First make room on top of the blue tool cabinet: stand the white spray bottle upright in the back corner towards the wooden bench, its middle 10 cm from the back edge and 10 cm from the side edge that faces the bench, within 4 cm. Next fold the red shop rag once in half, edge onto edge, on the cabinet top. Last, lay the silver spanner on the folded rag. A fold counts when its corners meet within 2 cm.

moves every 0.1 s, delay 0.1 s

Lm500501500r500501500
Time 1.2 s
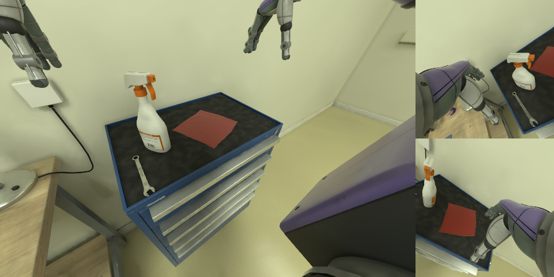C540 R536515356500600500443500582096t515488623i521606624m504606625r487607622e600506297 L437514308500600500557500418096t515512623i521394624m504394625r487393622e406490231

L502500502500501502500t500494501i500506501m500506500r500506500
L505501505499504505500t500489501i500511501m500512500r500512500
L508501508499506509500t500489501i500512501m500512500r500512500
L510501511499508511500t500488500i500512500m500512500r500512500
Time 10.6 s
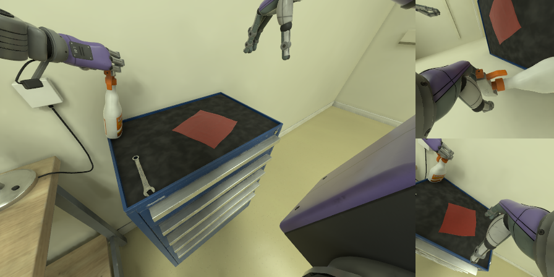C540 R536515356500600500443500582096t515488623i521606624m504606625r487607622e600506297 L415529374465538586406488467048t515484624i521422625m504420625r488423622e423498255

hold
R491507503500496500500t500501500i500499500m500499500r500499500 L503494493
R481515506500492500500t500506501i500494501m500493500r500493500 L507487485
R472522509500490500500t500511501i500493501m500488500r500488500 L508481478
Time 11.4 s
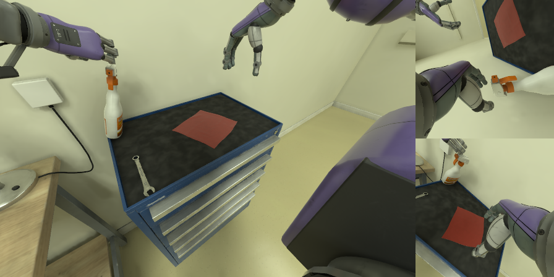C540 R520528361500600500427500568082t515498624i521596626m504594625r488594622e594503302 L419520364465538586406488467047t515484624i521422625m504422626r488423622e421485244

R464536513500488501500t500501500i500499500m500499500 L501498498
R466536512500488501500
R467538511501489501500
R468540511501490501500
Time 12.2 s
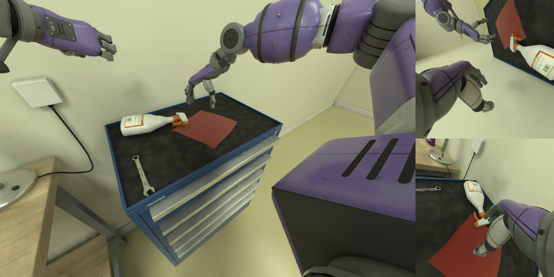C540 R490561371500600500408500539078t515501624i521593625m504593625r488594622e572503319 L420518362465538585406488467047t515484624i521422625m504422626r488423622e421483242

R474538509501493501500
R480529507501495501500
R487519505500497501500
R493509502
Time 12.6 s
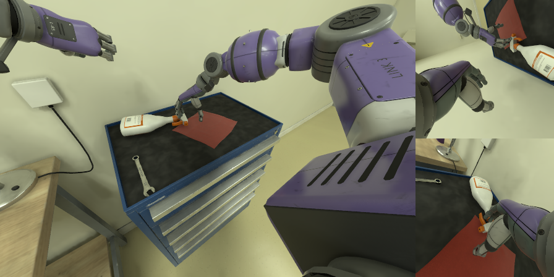C540 R479578375499600500404499529078t515501624i521593625m504593625r488594622e559512326 L420519362465538585406488467047t515484624i521422625m504422626r488423622e421483242

R498503500
R500501500501500500500
hold
hold
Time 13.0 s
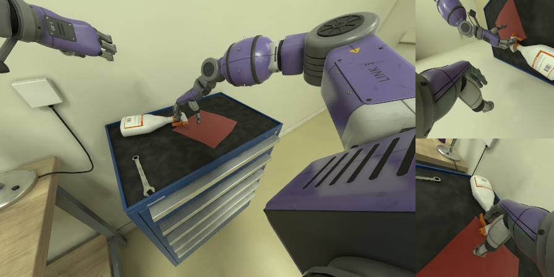C540 R478580375499600500404499529078t515501624i521593625m504593625r488594622e558512327 L420518362465538586406488467047t515484624i521422625m504422626r488423622e421483242

hold
R500508500
R500516500
R500520500
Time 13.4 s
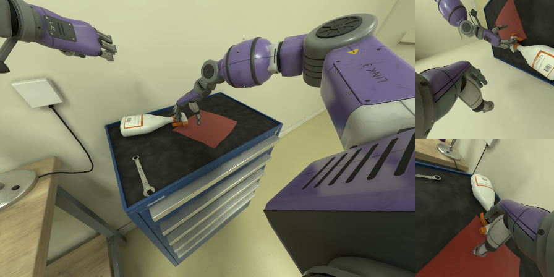C540 R478583375499600500404499529078t515501624i521593625m504593625r488594622e558513327 L420518362465538586406488467047t515484624i521422625m504422626r488423622e421483242

R500519500
R501519499
R500522500
R491522500497504497500
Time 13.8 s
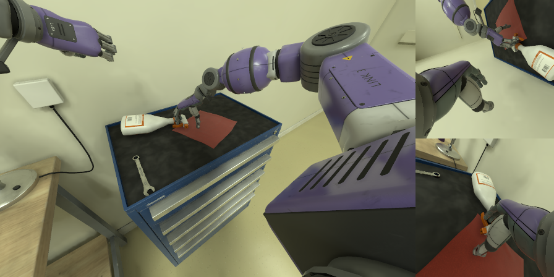C540 R476585376494600503404494529076t515501624i521591625m504593625r488592621e558516329 L420518362465538586406488467047t515484624i521422625m504422626r488423622e420483243

R482521500497509495500i500503500r500503501
R474521499497513494500i500505500
R473520499496514493500i500505500r500502501e459487501 L497501503
R477520499496513493500i500506500e460492501
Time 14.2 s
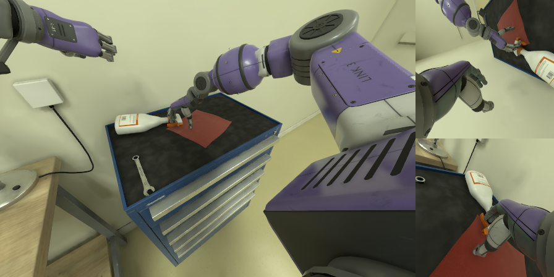C540 R468585376493600504410492543076t515501624i520591625m504593625r487596621e552512329 L420518362465538586406488467047t515484624i521422625m504422626r488423622e421484243

R482520499496510494500i501506500r500498501e468498501
R491520498496505493500r500496501e480503501
R498520498496502493500i502507500r501494501e488508503
R501520498r501493501
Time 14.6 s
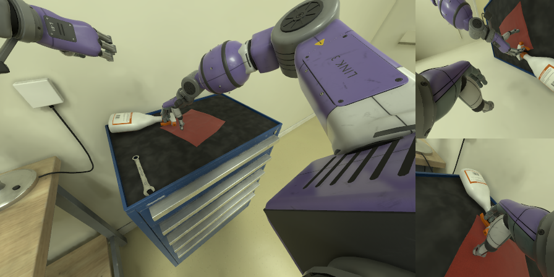C540 R461585377493600504416492553078t515501624i520593625m504594625r487599621e542508328 L420518362465538586406488467047t515484624i521422625m504422626r488423622e421483243

Rr501492501
Rr500491500
Ri502504500
Ri502503500r500491501
Ri503502500
R502518498i503500500
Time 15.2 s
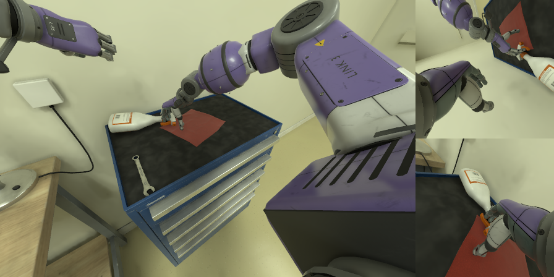C540 R461585377493600504416492554079t515501624i520597625m504594625r488594621e542508328 L420518362465538586406488467047t515484624i521422625m504422626r488423622e421483243

R502511498
R502503497i502498500e502507502
R502495498e505507502
R502486499i500496501r500494501e506504501
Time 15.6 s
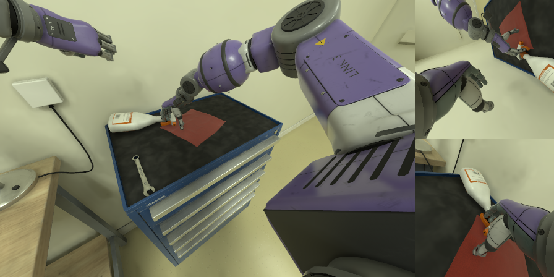C540 R461585376496600503416495554080t515501624i523597625m504594625r487594621e543508328 L420518362465538586406488467047t515484624i521422625m504422626r488423622e421483242

R502476499i498498500r500498500e506497499
R505471500r500502500
R515474505r500505500
R527478510500499500500
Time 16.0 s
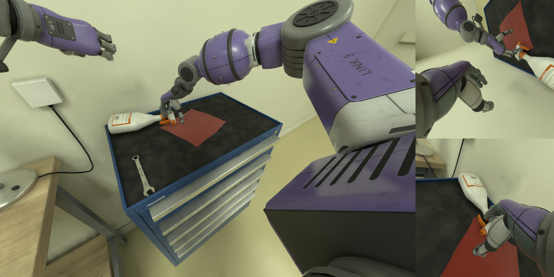C540 R463576375499600501416498554078t515501624i521593625m504594625r488589622e547507327 L420518362465538586406488467047t515484624i521422625m504422626r488423622e421483242

R538484514500497500500r500503499
R543492515
R544495516499498500500
R543495516500497500500
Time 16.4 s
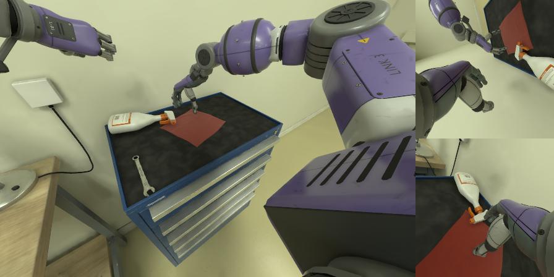C540 R480568382498600501414498551078t515501624i521594625m504594625r488593621e562510325 L420518362465538586406488467047t515484624i521422625m504422626r488423622e421483242

R534496513
R523497509499499499500
R512499505
hold
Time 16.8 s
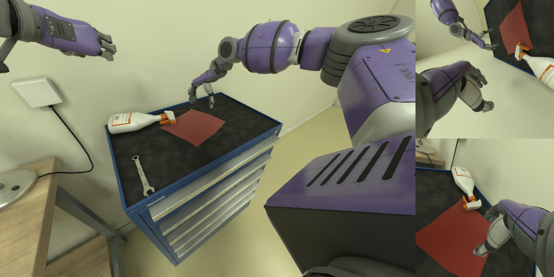C540 R494566387499600500413499549078t515501624i521594625m504594625r488593621e568512324 L420518362465538586406488467047t515484624i521422625m504422626r488423622e421483242

hold
R500500500
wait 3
Lt500501500i500499500
Lt499507501i501492501m500496500r500506498
Lt499517501i501485501m501486501r501523487
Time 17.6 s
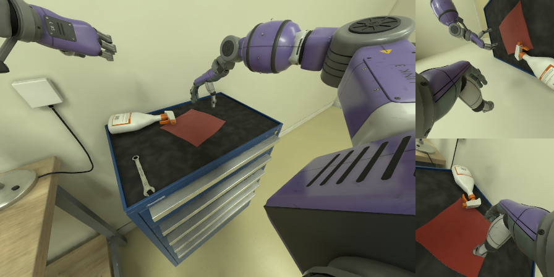C540 R494566387499600500413499549078t515501624i521594625m504594625r488593621e568512324 L420518362465538586406488467047t515484624i521422625m504422626r488423622e421483242

Lt500524499i502477499m501477500r502534467
Lt500522498i502479498m502476499r502529453
Lr502515462
hold
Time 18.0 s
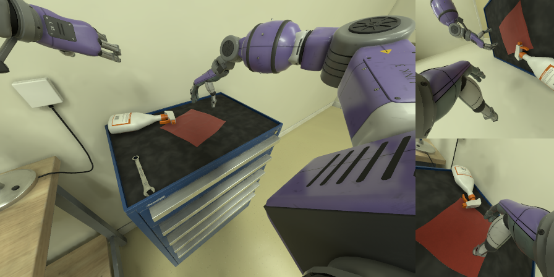C540 R494566387499600500413499549078t515501624i521594625m504594625r488593621e568512324 L420518362465538586406488467096t515510624i523396625m506398626r490459581e421483242

Lr500501493
Lr500499495
hold
hold
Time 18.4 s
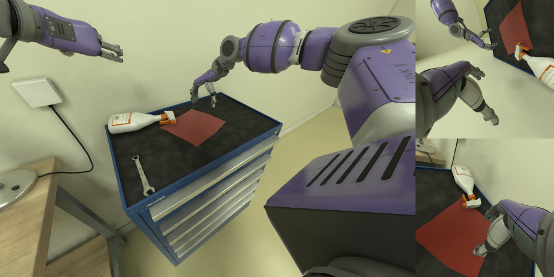C540 R494566387499600500413499549078t515501624i521594625m504594625r488593621e568512324 L420518362465538586406488467096t515512623i524394624m506394625r490459566e421483242

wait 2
L501501500500500498500
L504501500499499495500
L508502501498498490500
L512503502497497484500
